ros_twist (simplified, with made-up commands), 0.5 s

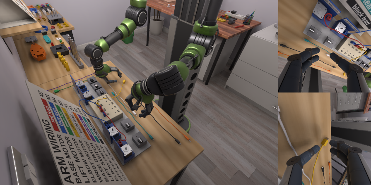R 351 -120 850, -71 13 -69, -70 -2 71, 25, tips 0 -22 146, 12 21 147, -12 21 147. L 463 258 979, 7 -16 -98, 48 -86 18, 26, tips 0 22 145, 12 -21 147, -12 -21 147. Base. Camera 722 606 1502, -43 -57 -70, -81 59 2

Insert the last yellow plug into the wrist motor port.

right_twist: {linear: {x: -0.003, y: 0.002, z: 0.024}, angular: {x: -0.64, y: -0.02, z: -0.50}}
right_gripper: {position: 0.026}
right_thumb: {thumb_x: 0.000, thumb_y: 0.000, thumb_z: 0.000}
right_index: {index_x: 0.000, index_y: 0.000, index_z: 0.000}
right_middle: {middle_x: 0.000, middle_y: 0.000, middle_z: 0.000}
left_twist: {linear: {x: 0.000, y: 0.000, z: 0.000}, angular: {x: 0.00, y: 0.00, z: 0.00}}
left_gripper: {position: 0.026}
left_thumb: {thumb_x: 0.000, thumb_y: 0.000, thumb_z: 0.000}
left_index: {index_x: 0.000, index_y: 0.000, index_z: 0.000}
left_middle: {middle_x: 0.000, middle_y: 0.000, middle_z: 0.000}
cmd_vel: {linear: {x: 0.000, y: 0.000}, angular: {z: 0.000}}
